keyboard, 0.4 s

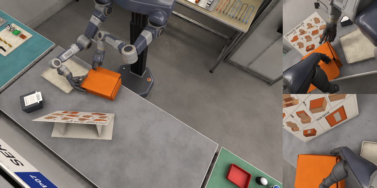R -362 1079 592, 91 40 13, -22 71 -67, 96, tips 15 -12 123, 24 106 124, 6 106 125, -9 40 66, -21 39 60. L -293 1080 771, -11 99 0, 30 4 95, 79, tips 15 0 124, 24 -95 125, 6 -94 125, -10 -40 67, -21 -39 59. Base. Camera 1183, 5 90 43, 100 -5 0

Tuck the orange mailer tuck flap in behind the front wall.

R> a2 r8 s6 i2 ring -1 0 0 L> d23 r1 w48 k9 e1 j3 z17 thumb 0 8 -1 index -1 -8 0 middle 0 -7 1
